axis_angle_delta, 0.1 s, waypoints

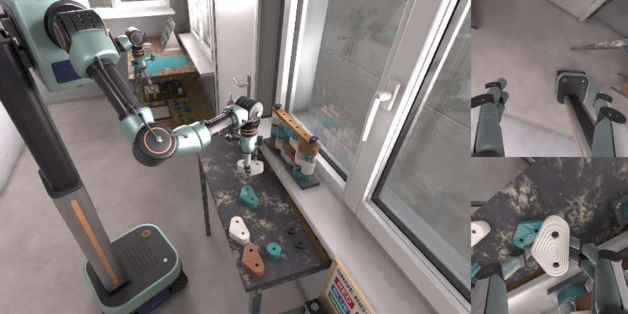R 432 -478 124, 6 -2 -100, 79 61 4, 52, tips 0 -35 145, 12 34 147, -12 34 146. L 424 326 177, 0 0 -100, 0 -100 0, 126, tips 0 75 145, 12 -74 147, -12 -74 147. Base. Camera -112 -1030 782, 51 59 -62, 76 -65 0

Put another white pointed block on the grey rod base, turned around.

right position: 0.3 1.5 1.0; rotation: -0.07 -0.07 1.00 5.3; gripper: 3.7; thumb: 0.0 2.3 -0.6; index: 0.0 -1.9 -0.4; middle: 0.0 -1.8 -0.4
left position: 0.0 0.0 0.0; rotation: -0.69 -0.72 0.00 0.1
base: 0.0 0.0 0.0
